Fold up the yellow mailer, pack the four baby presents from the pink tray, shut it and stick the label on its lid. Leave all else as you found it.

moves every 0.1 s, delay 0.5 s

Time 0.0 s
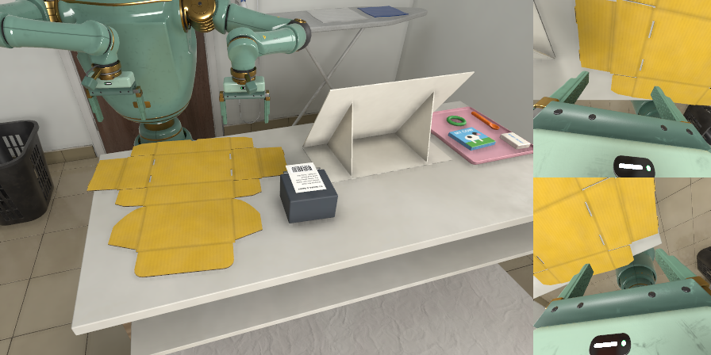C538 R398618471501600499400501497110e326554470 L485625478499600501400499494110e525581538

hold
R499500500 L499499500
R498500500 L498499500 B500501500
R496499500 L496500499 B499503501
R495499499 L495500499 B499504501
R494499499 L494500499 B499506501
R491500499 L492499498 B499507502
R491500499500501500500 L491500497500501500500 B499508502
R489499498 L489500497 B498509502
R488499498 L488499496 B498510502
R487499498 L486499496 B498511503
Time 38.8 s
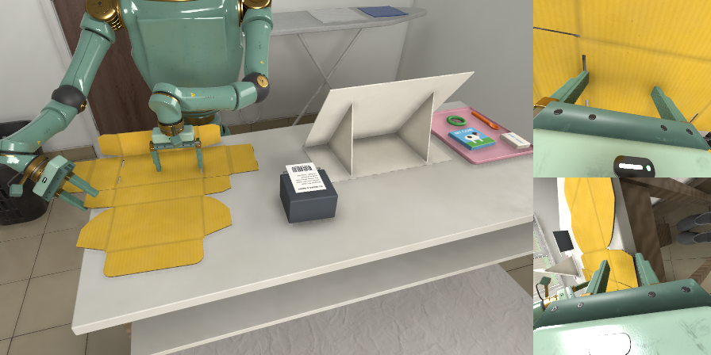C538 R385652422577562483436576488046e346619502 L435653460499600500401499487110e491610504

R510486501501497513500
R511488502501497513500
R512490503502497513500
R514491502502498513500
R515493503501498513500
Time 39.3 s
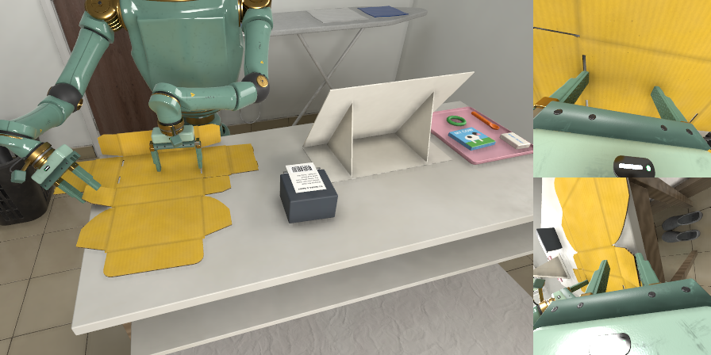C538 R387645423564575486423563486046e344615500 L435653460499600500401499487110e491610504

R516495504502498513500e515492489
R516496504502498513500e517492488
R516498503502498513500
R516499503502499511500
R516500504503499508500
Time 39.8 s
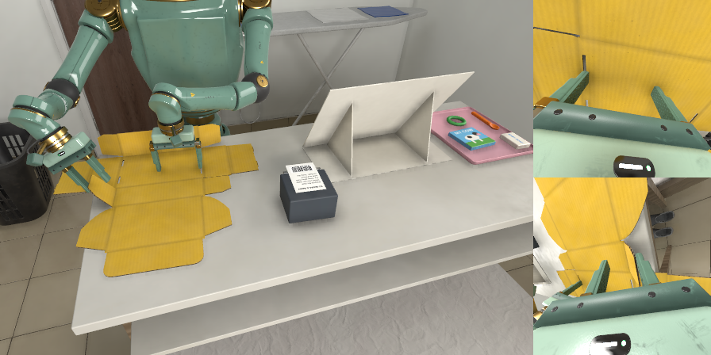C538 R394639425543590490410541484046e347610494 L435653460499600500401499487110e491610504

R517501504505498503500
R517502503506499498500
R515503503505499495500
R515505503504499494500
R513508502503500494500
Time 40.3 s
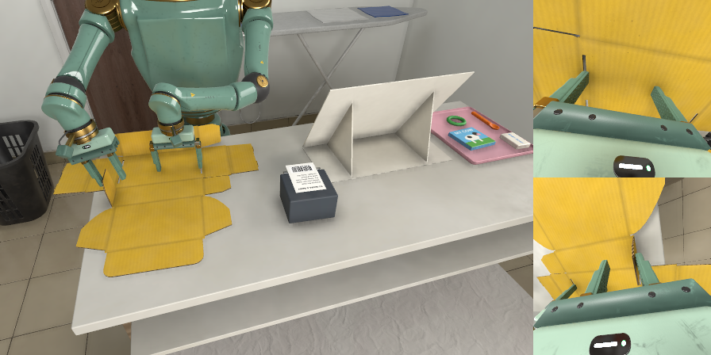C538 R402638427524597495404522483046e355606489 L435653460499600500401499487110e491610504

R512510502502500494500
R510511502501500495500
R507511501501500495500
R505510501501500496500
R504510501500500497500
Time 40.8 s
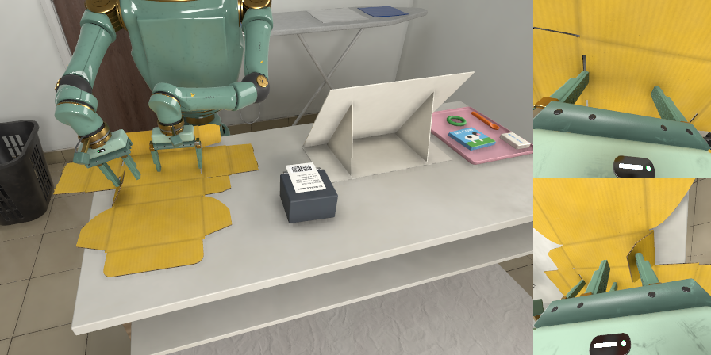C538 R411640428530595504406530483046e362605487 L435653460499600500401499487110e491610504

R503506500500500498500
hold
hold
R497493499500500502500
R492487499499500505500
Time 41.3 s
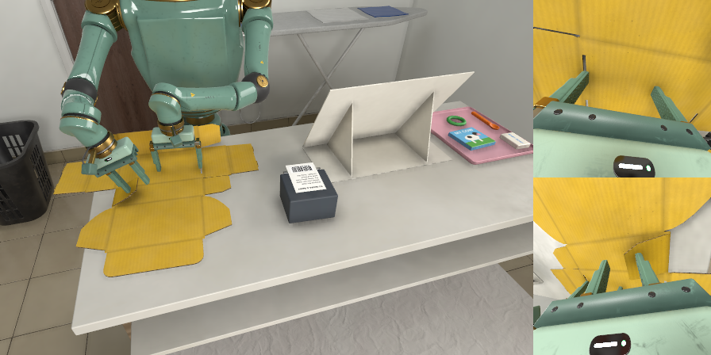C538 R415645429537593506409537484046e364607488 L435653460499600500401499487110e491610504

R487484497498500507500
R482485496498500509500
R478489496499500512500
R476494497500500514500
R477499497502499514500
